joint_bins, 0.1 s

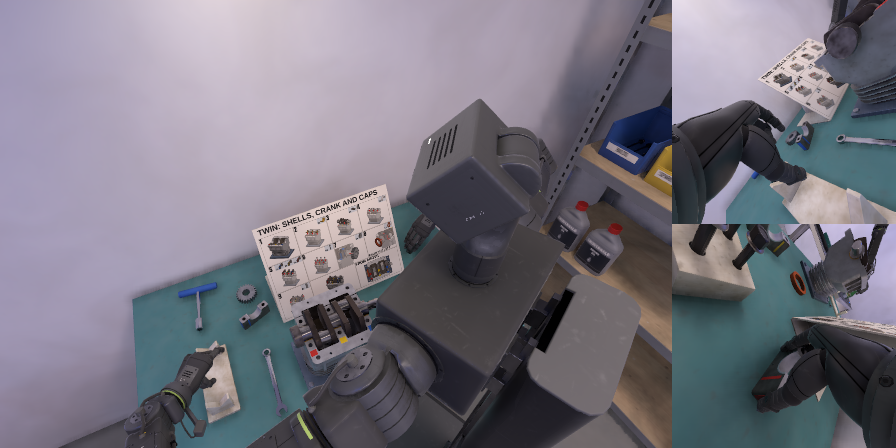R joints 35 81 -82 83 143 -47 -140, 340 -427 22, 26 3 -97, -12 99 0, 79, tips 14 -5 104, 18 78 107, 2 95 104, -11 93 101, -23 83 88. L joints 49 75 -84 88 -10 44 65, 455 301 132, 21 -45 -87, -37 78 -50, 39, tips 12 -4 104, 13 -74 106, 5 -37 62, -8 -33 55, -18 -33 50. Torso joints 769. Base. Camera -23 361 976, 48 -50 -72, -75 -66 -4

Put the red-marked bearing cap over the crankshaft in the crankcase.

128 129 128 130 127 128 129 202 128 128 128 128 128 128 128 128 128 128 127 128 128 128 128 128 128 128 128 128 128 128 123 128 128 128 128 128 128 128 128 128 128 128 128 128 128 128 128 128 128 128
